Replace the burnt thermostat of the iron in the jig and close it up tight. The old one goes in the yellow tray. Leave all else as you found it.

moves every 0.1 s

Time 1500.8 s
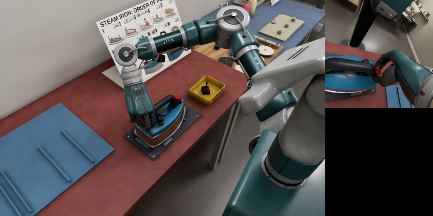C547 R487651378499600500542500409025t515527625i524566625m506567625r490540566l479539559e550590418

R500500499501482500500
R501500499500482500500
R501499499500481500500
R500499499501481500500e486497493
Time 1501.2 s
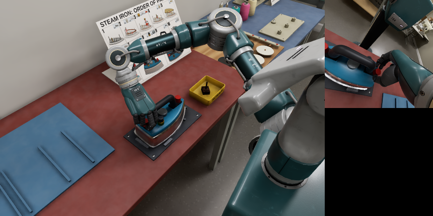C547 R487651379499600500565501424025t515527625i524566625m506567625r490540566l479539559e545591416

R500500498501482499500
R501500499500482499500
R501500499500482500500
R501500499500482500500
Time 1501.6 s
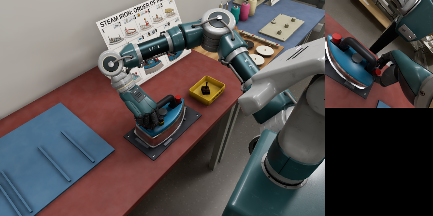C547 R487651379499600500583500445025t515527625i524566625m506567625r490540566l479539559e540590413

R500500498500488500500
R500500498501495500500
hold
hold
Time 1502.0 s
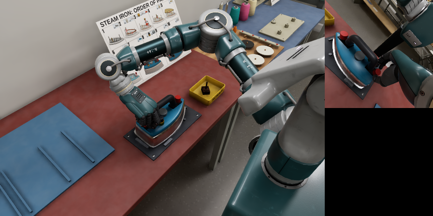C547 R487651379500600500589501455025t515526625i524566625m506567625r490540566l479539559e538590412

Rt500502500i500499500m500498500
Rt500506500i500496500m500495500
hold
Rt500500499i500496500m500495500
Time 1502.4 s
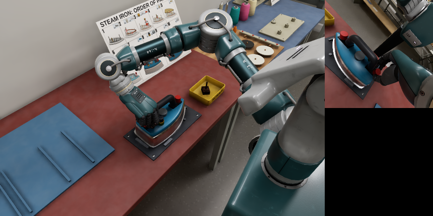C547 R487651379499600501589501454019t515529625i524563625m506562625r490540566l479539559e538590412

Rt500499499i500496500m500495500
Ri500496500m500495500
Ri500496500m500495500
Ri500496500m500495500
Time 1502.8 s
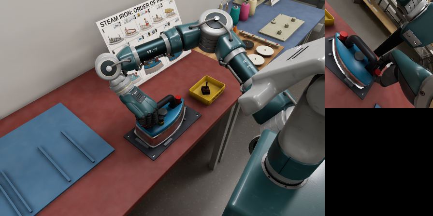C547 R487651379500600500589501455015t515527624i524558625m506556626r490540566l478539559e538590412

R500500499500501500500i500495500m500495500
R500500499500507500500i500495500m500497500
R500500499500514500500i500495500m500500499
R500500500500517500500t500504499i499499499m500497498
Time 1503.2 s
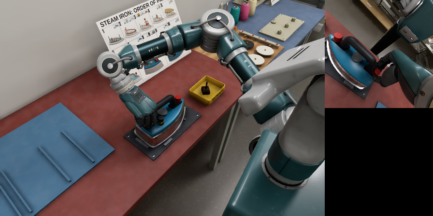C547 R487651378500600500582500443012t515527624i524554626m506555626r490540566l478539559e539590413

R500500500500518500500t501509499i499497499m500494498r500500498l501500499
R500500499500519500500t501512498i498496498m500492497r500500497l501500497
R500500499500519500500t501512497r500500497e512498505
R500500499501519500500i499496498m499491496r500500497l501500497
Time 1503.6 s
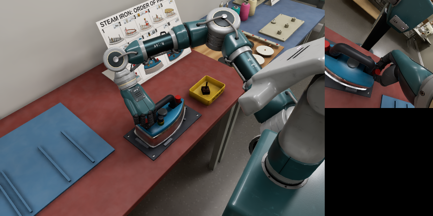C547 R487651378500600500563500423010t514529624i523553625m506555627r490540563l479539556e544590415

R500500499501519500500r500500497
R500500499500519501500t502511497r500500497l500500498
R501500499500519501500t502510498i499497499r500500497l500500498
R501500499501519500500t502511497i499496498l500500498
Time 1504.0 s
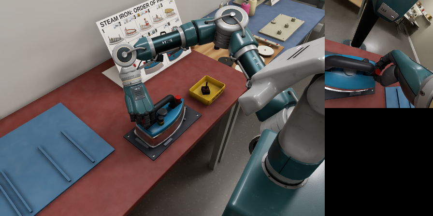C547 R487651378500600500539500408009t514530624i523553625m505555627r490540559l479539554e550590417

R500500499501518500500r500501497l500501498
R500500499500518500500
R501500499500519500500i499496499l500501499
R501500499500519500500
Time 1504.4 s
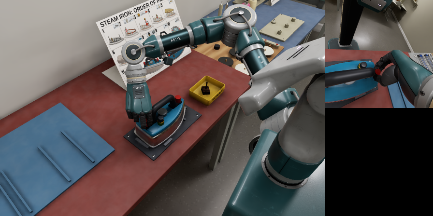C547 R487651378500600500512500401009t514530624i524553625m505555627r490541557l479541552e557590419

R501500499500518500500m500491495r499501499l500501499
R501500499501512500500
hold
Rm500490495r500502499
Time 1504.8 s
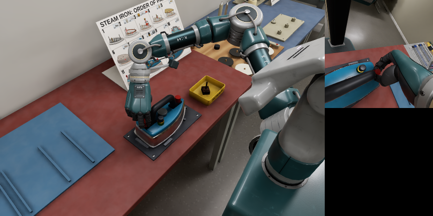C547 R486651378500600501498501400009t514530624i524553625m506556627r490542556l478541551e561589420

R501500499500500500500
Rt502509498i499497499m500492496
Rt501504499i500499499m500496498r500499500
Rt500499500i500501500m499500500
Rt500499500m500501500
Rt500498500i500502500m500502500
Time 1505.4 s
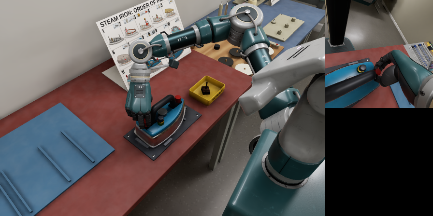C547 R487651378500600500498500400012t514529624i524555625m506557627r490542556l478542551e561590420

R501500499t500498500i500502500m500503500
Rt500496500i500505500m500505500r500500501l500500501
Rt501495500i500511500m500510499r500499505l501499504
Rr500499506l501499504
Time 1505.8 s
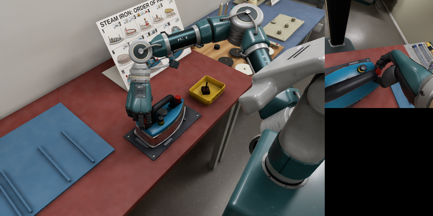C547 R487651379500600500498500400025t514524624i524563625m506565626r490541559l478541554e561590420

Rt501499500m500505499r500499506l501499505
Rt501501500m501501499r500499505l501499504
R500499499500494500500t500502500l501499504e494498498
R500499499500486500500t500503500
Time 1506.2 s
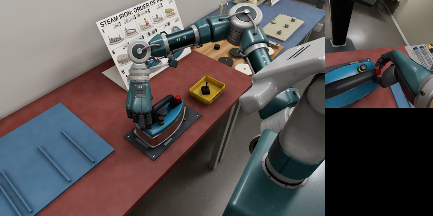C547 R487651379500600500504500400027t515525624i524567625m507567625r490540565l479539559e560589420

R500500498500482500500
R501500498500481500500r500500501
R501499499501481500500
R501499499501482500500
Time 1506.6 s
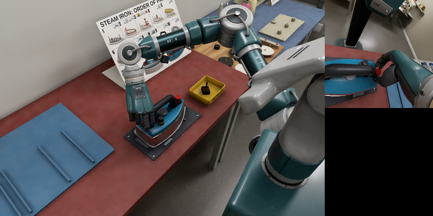C547 R487651379500600501532501405025t515527624i524567625m507567625r490540566l479539560e554590419

R500499499500482500500
R500499498500482500500
R500500498500482499500
R500500498500481499500
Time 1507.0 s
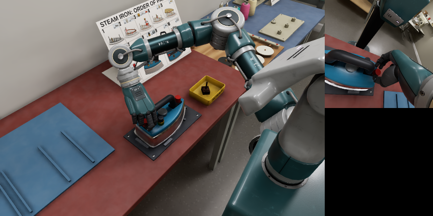C547 R487651378500600500557500418025t515527624i524567625m507567625r490540566l479539560e547590417

R500500499501481500500
R501500499501482500500
R501500498500482500500e488498493
R501500499500482500500
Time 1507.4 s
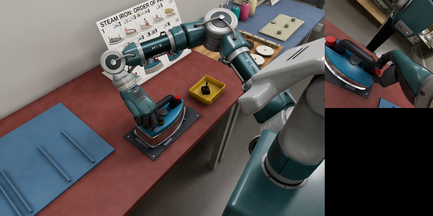C547 R487651378500600500577500437025t515527624i524567625m507567625r490540566l479539560e542590414

R501499499500482500500
R500499499500482500500
R500500499501488500500
R500500498501495500500
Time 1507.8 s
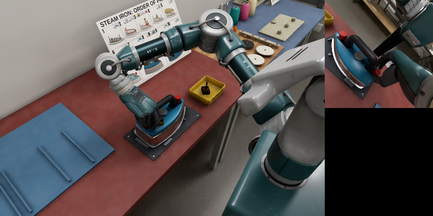C547 R487651379499600500589501454025t515526624i524567625m507567625r490540566l479539560e538590412

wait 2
Ri500499500m500499500
Rt500504500i500496500m500496500
hold
Rt500499500i500496500m500496500
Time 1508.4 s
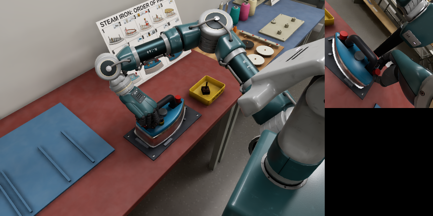C547 R487651379499600500589501455021t515528624i524563625m507564625r490540566l479539560e538590412

Ri500496500m500496500
Ri500496500m500496500
Ri500496500m500496500
Ri500496500m500495500
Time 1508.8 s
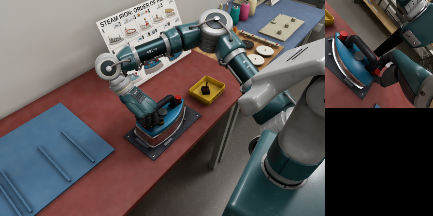C547 R487651378500600500589501455018t515526624i524559625m507559625r490540566l479539560e538590412

Ri500496500m500495500
Ri500495500m499500500
Ri500495500m500502500
R500500499500506500500t500501500i499497500m500499500
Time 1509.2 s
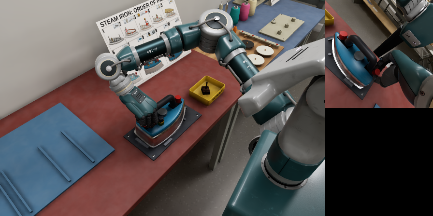C547 R487651378500600500589501455015t515526624i524554626m506558625r491540566l479539560e538590412

R500500499500514500500t501506499i499499499m500496499r499501499l500500499
R500500499500518500500t501509498i498497498m500494498r500500497l500500497
R499499499500519500500t501506499i499498499m500496499r500500497l501500497
R499500499500519500500t501506499i500498499m500495498r500500497
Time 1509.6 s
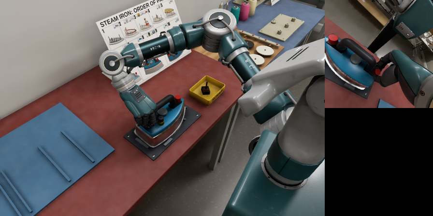C547 R487651378500600500576500435011t515529624i523553625m507557626r490540564l479539557e541590414

R499500499500519500500t501507499i500497499m499494498r500500497l501501498
R500500499500518500500t501508499i499496499m499493497r500500497l500500498
R500500499500518500500t501509498m499492497r500500497l500500498e513497505
R500500499501518501500t501510497i499496498m500492496r500500497l500500498
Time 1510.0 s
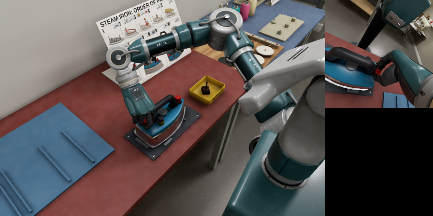C547 R487651378500600500555500416010t515530624i523553625m506557626r490540560l479540555e546590416

R500500499501519501500l500501498
R500500500500519500500m499491496r500501498l500501498
R500500500500518500500l500501498
R500500499500518500500
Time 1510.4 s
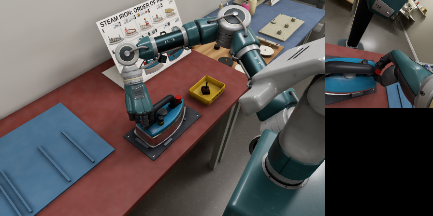C547 R487651378500600500530500405010t514530624i524553625m506557626r490541558l479541552e553590418

R500500499500519500500t502509498i499496499r499501499l500501499
R500500499500519500500
R500500499501518501500
R500500499501512501500r500501499
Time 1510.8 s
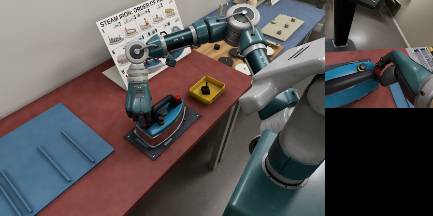C547 R486651378500600500502500400010t515530624i524553625m506557626r490541557l478542551e560590420

hold
hold
Rt501508498i499497499m500492496r500501499
Rt500503499i500499499m500497498r500501500
Rt500499500i500501500m500501500r500499500
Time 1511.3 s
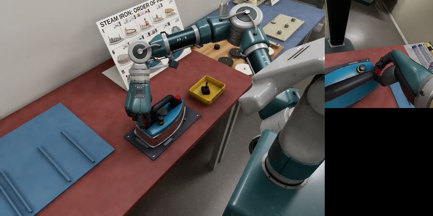C547 R486651378500600500498500400011t515530624i524553625m506557626r490543556l478542551e561589420

Rt500499500r500499500
Rt500498500i500501500m500502500
Rt500497500i500502500m500503500
Rt500495500i500505500m500505500r500500501
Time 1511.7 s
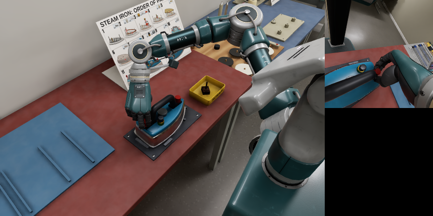C547 R486651379500600500498500400016t515527624i524556625m506560626r490541556l478542551e561589420

Ri500511500m500509500r500499505l501498504
Rm500507499r500499505l501498505
Rt500501500m500504499r500499506l501498506
Rt500502500r500500505l501499504
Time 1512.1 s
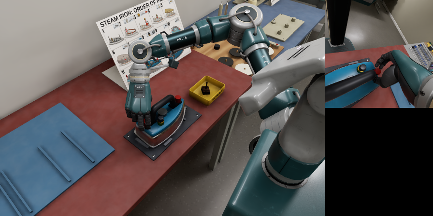C547 R486651378500600500498500400027t515525624i524566625m506567625r491540563l478539557e561589420

R501499498500494500500t500503500i500501500l501500503
R501499498500486500500
R500499498500482500500
R500499499500481500500r500500501
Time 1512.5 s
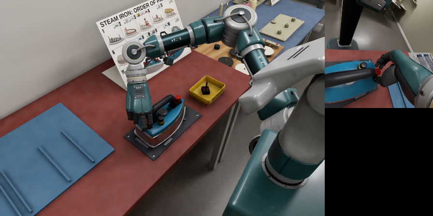C547 R487651378500600500519500402025t515527624i524567625m506567625r491540565l479539559e557590420

R500500499501482500500e483499495
R500500499501482500500
R500499499500481500500
R501500499500481500500
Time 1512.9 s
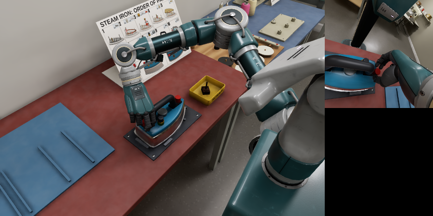C547 R486651379499600500545500411025t515527624i524567625m506567625r491540566l479539559e550590417

R501500499500482499500
R500500498501482499500
R500499498501482500500
R500499499500482500500
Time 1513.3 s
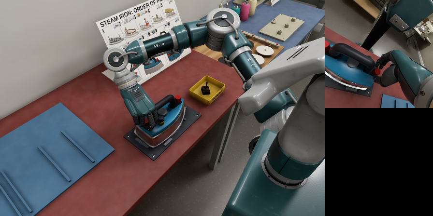C547 R487651378500600500568500427025t515527624i524567625m506567625r491540566l479539559e544590415

R501500499500481500500
R501500499501481500500
R500500498500482500500e489497493
R500500499500483500500
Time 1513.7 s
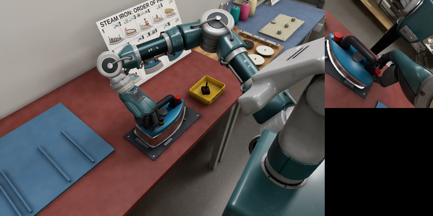C547 R487651378499600500585500448025t515527624i524567625m506567625r491540566l479539559e539590413

R500499499501488500500
hold
R501500499500499500500
hold
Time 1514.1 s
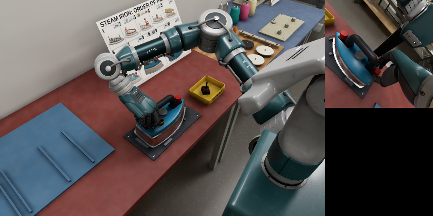C547 R487651379499600500589501455025t515527624i524567625m506567625r491540566l479539559e537590412

Ri500499500m500499500
R500499498t500504500i500496500m500496500
Ri500496500m500496500
Ri500495500m500495500
Rt500498500i500495500m500495500
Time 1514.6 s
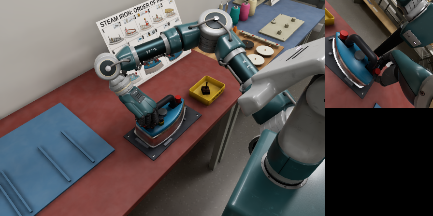C547 R487651379499600500589501455019t515529624i524562625m506563625r491540566l479539559e537590412

Ri500495500m500495500
Ri500495500m500495500
Ri500495500m500495500
Ri500495500m500495500
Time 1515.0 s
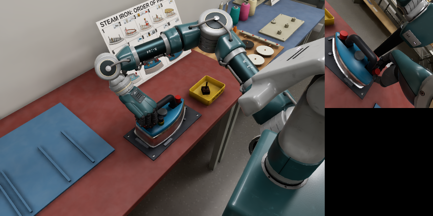C547 R487651378499600500589500455015t515527624i524557626m506557625r491540566l479539559e537590412

R500500499500506500500t500505499i499498499m500498499
R500501500500514500500t501511498i498496498m500497498r499500497l500500498
R501501500500518500500t501514497i498494497m500495497
R501500499500519500500t501512498i499494498r500500497l501500497
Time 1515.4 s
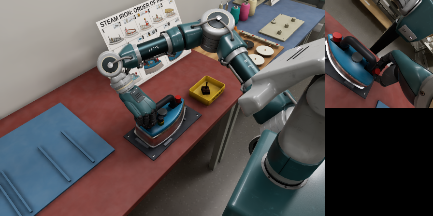C547 R487651378499600500580500441011t514530624i523555625m506557625r490540564l479539558e540590413

R501500499501519500500t502511498m500493497r500500497
R501500499501519500500r500500497l501501498
R501500499500518500500t504511497r500500497l500500498
R501500499500518500500
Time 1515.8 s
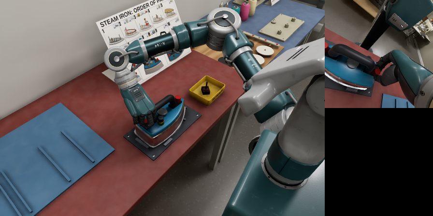C547 R487651378500600500561500421010t513530624i524554625m506557625r490540561l479540555e545590416

R501500499500519500500t505511497i499496499r500501497l500500498
R501500499500519500500
R501500499500519500500e515497504
R501500499500519500500t505511497m499492496r500501498l500501498
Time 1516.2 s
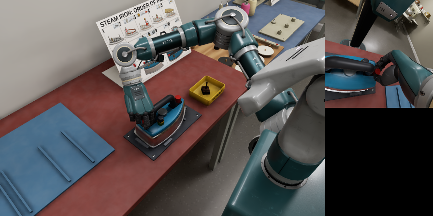C547 R486651378500600500536500407010t513530624i524554625m506557625r490541558l479540553e551590418

R502500499500518500500
R502500499500518500500
R501499499501519500500t505511497r499501499l500501499
R502499498501518500500
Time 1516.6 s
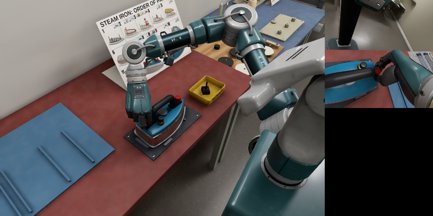C547 R486651378500600500510500400010t514530624i524554625m506557625r490542556l478541551e558589419

R502500498500512500500
hold
R502499499500501500500
hold
